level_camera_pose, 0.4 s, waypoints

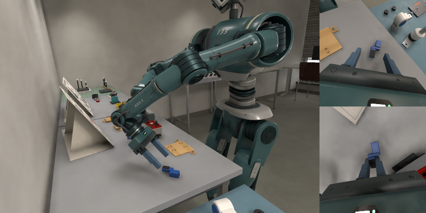R -134 380 806, -15 99 -5, 9 6 99, 17. L -18 371 590, 65 71 -26, -37 0 -93, 66. Base. Camera 421, -2 28 96, 100 7 0
R466595452485599495509506599017 L496593398565571474463500407066 B500500500

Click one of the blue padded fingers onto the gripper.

R467588457501594466533532589000
